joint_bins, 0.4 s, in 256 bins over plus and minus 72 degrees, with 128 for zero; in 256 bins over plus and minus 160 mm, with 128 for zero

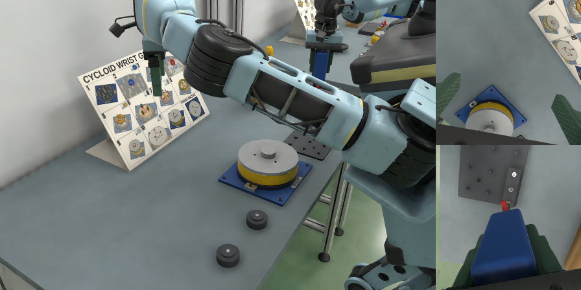R joints 136 72 -108 121 -80 92 113, 398 -355 197, 0 -1 -100, 91 41 0, 42. L joints 132 19 -101 54 -72 99 71, 618 188 302, 0 0 -100, 60 -80 0, 110. Torso joints 454. Base. Camera 12 855 688, 46 -70 -54, -84 -54 0

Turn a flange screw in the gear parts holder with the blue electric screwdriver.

127 128 128 128 127 127 128 74 128 128 128 128 128 128 128 254 128 128 128 128
